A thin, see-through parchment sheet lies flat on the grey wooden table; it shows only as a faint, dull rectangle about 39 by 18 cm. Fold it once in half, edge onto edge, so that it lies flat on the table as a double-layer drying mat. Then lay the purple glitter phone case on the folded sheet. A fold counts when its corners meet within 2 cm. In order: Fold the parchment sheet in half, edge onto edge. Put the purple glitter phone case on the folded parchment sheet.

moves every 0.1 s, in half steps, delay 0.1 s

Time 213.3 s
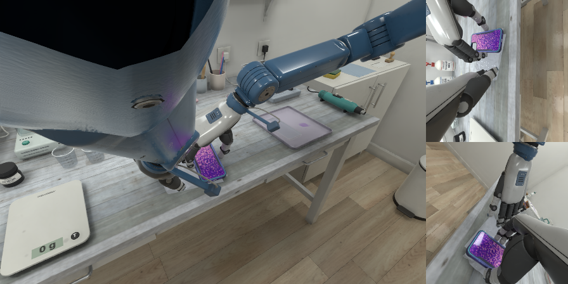C537 R500613384490597523408500461080t521515677i529616678m506616678r483613673l460613655e630536434 L461613338448581473493465407041t579352605i538297637m506282644r475294638l443325621e505475248

Li504502503
Li503503504
Li503502503
hold
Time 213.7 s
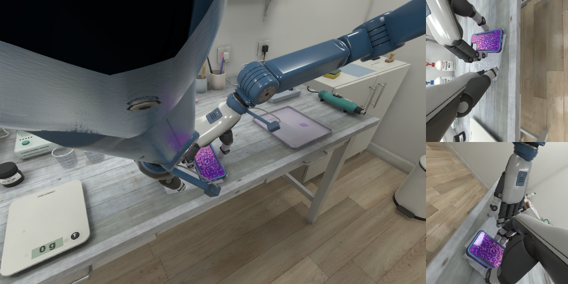C537 R500613384490597523408500460080t521515677i529616678m506616678r483613673l460613655e630536434 L461613338448581473493465406042t579352605i538297638m506282644r475294638l443325621e505475248

R501498498498498499500 Li504502502
R498500499496496499500 Li504502502
R496502501494494498500 Li504501501
R497504501491496495500 Li504502501
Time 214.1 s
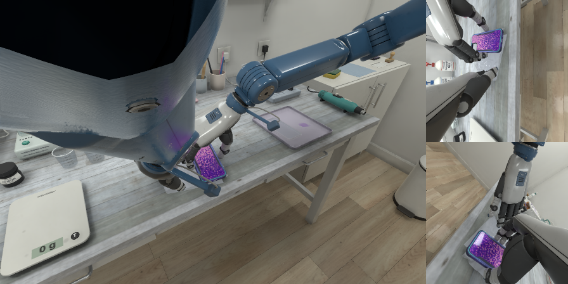C537 R500613384490597522409500459080t521515677i529616678m506616678r483613673l460613655e630535435 L461613338448582474493465406042t579352605i538296638m506282644r475294638l443325621e505475248

R499504504489498494500 Li504503502
R499504504489502496500
R501502504489504496500
R503504503489504496500 Li503504504
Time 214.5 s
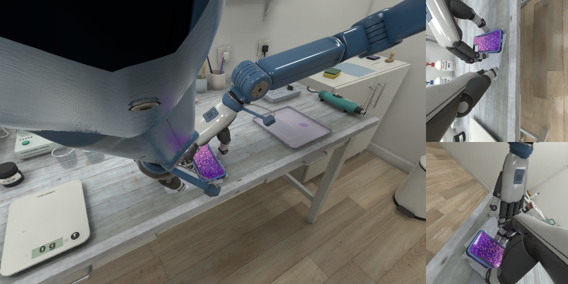C537 R499615384493599515410500457080t521515677i529616678m506616678r483613673l460613655e628533436 L461613338448581473493465407042t579352605i538296636m506282644r475294638l443325621e505476248

R501504504491504497500 Li503504505
R501506503491504497500
R501504504491504495500 Li503503504
R501504504491502495500
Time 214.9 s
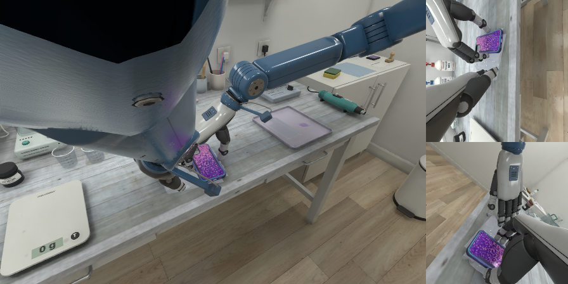C537 R500616385496600507408500460080t521515677i529616678m506616678r483613673l460613655e628533436 L461613338448581473493465407042t579352605i538296637m506282644r475294638l443325621e505475248

R502502501 L504496495
R503502499498500499500 L504482495
L500472487i503503504
L496470480i500501501
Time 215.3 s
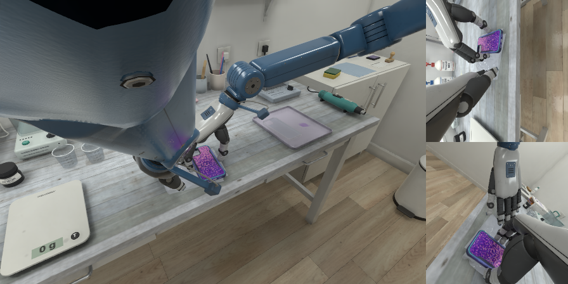C537 R500617386499600503408500461080t521515677i530616678m506616678r483613673l460613655e628532436 L461612338448581472493464407041t579352605i540298639m506282644r475294638l443325621e505474248

L496482475i498498498
L497498478i497497497
L499514483
R501498498 L501522492
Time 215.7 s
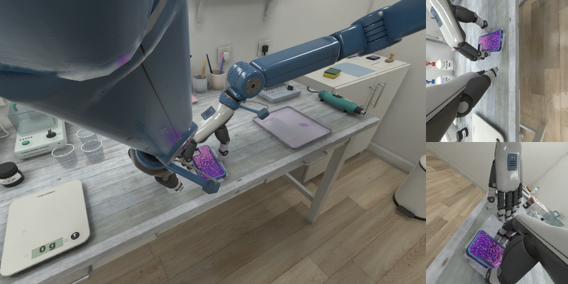C537 R500617386499600503408500461080t521515677i530616678m506616678r483613673l460613655e628532436 L460608334448580471493462408041t579352605i539297639m506282644r475294638l443325621e505470246

L501522496
L503518499
L503514497i501501501
L504510495
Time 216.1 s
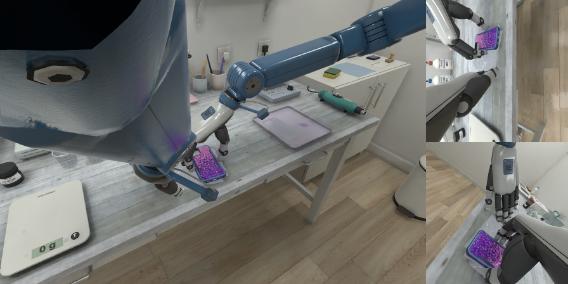C537 R500617386499600503408500461080t521515677i529616678m506616678r483613673l460613655e628532436 L460612333448580471493463407042t579352605i536295637m506282644r475294638l443325621e505474246

R497498495500502500500 Li504502501
R494498494
R492498493500504500500 Li505502501
R491498495 Li506502502
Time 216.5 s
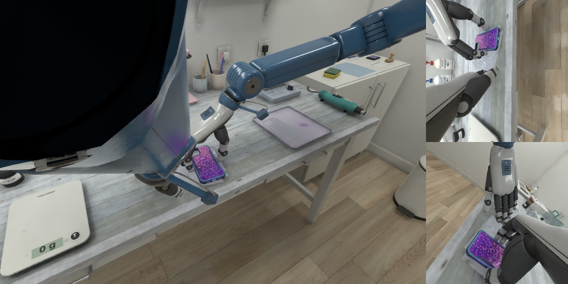C537 R499617385499600503408500462080t521515677i529616678m506616678r483613673l460613655e628533436 L460613333448581473493464407042t579352605i535295635m506282644r475294638l443325621e505475245

R492498493500504500500
R490498492 Li506503503
R492498491500502500500
Li506503504
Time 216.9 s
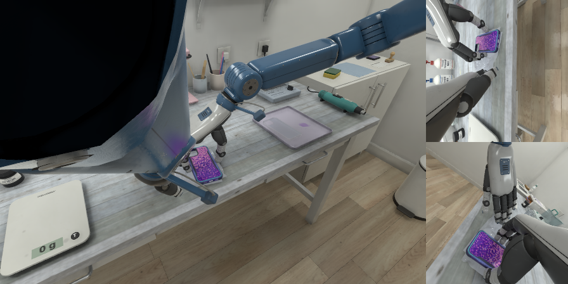C537 R497617384499600503407500464080t521515677i529616678m506616678r483613673l460613655e626534434 L460613333448581472494464407042t579352605i537295635m506282644r475294638l443325621e505475245

Li506501502
hold
Li506503503
Li505503504
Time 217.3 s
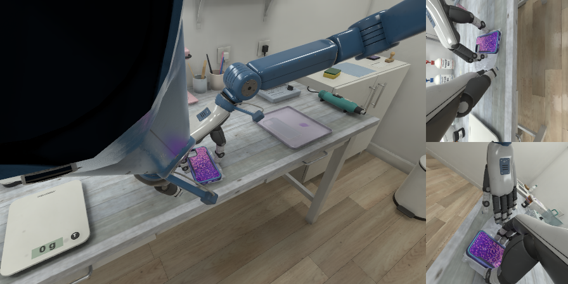C537 R497617384499600503407500464080t521515677i529616678m506616678r483613673l460613655e626535434 L460613333448581473494465407042t579352605i538295636m506282644r475294638l443325621e505475244

hold
R500498500 Li505503504
R497498503 Li506502502
R495498503 Li506503503
R495498503 Li506503502
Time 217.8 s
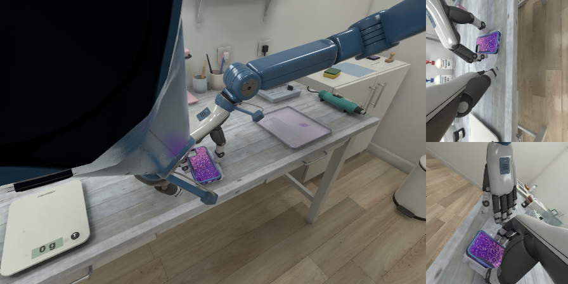C537 R496617384499600503407500464080t521515677i530616678m506616678r483613673l460613655e625534434 L460613333448581473494465407042t579352605i538296638m506282644r475294638l443325621e504475244

R497498503 Li506502502
R496498505 Li505502502
hold
hold
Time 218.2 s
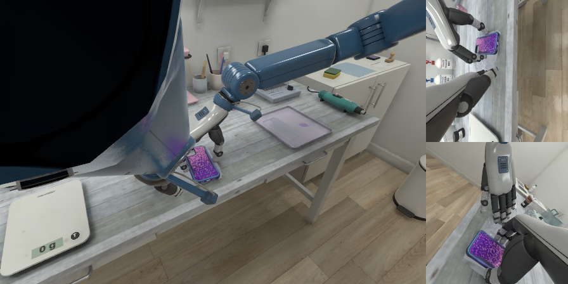C537 R495617385499600503407500464080t521515677i530616678m506616678r483613673l460613655e625534434 L460613334448581473494465407042t579352605i538296637m506282644r475294638l443325621e504475244

R501498498
Li505503502
hold
R501500498
R501504498 Li505504504
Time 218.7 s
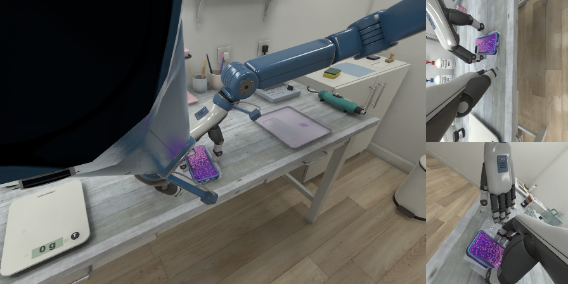C537 R495617386499600503407500464080t521515677i530616678m506616678r483613673l460613655e625534434 L460613334448581473494465407042t579352605i538296637m506282644r475294638l443325621e505475244

hold
L504504493i505504505
L504494493
L502482494494500500500i504504505
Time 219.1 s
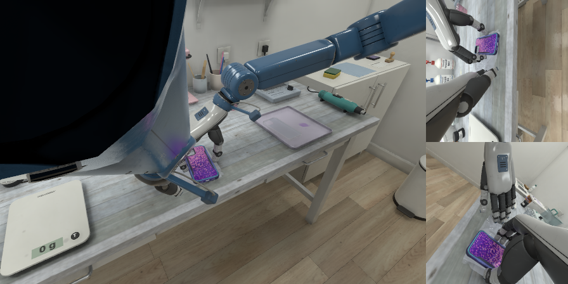C537 R495618386498600503407500464080t521515677i530616678m506616678r483613673l460613655e625535434 L460613334448581473494465407041t579352605i538297637m506282644r475294638l443325621e505475244

L501476496499494496500i504502503
L503474499510486489500i500499500
L502480511516482484500i497497497e496514480
R503500497 L498490525518480483500i496498497
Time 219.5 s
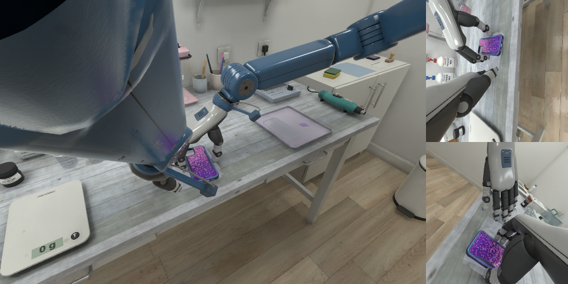C537 R495618386498600503407499464080t521515677i530616678m506616678r483613673l460613655e625535434 L460609334453584473496467406040t579352605i543299641m506282644r475294638l443325621e504472243

L501508540518482485500i497498497
L504520546517486487500i498499498
L507528542513492492500
L504528531e512536534
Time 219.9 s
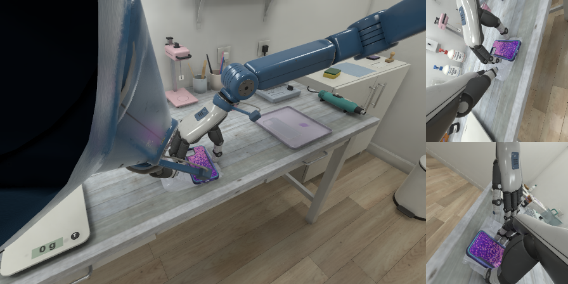C537 R495618385498600503406500465080t521515677i529616678m506616678r483613673l460613655e625535434 L461611341466591478506479402042t579352605i538297638m506282644r475294638l443325621e504478242

L505526516
L504526506
L503524497
L502522494
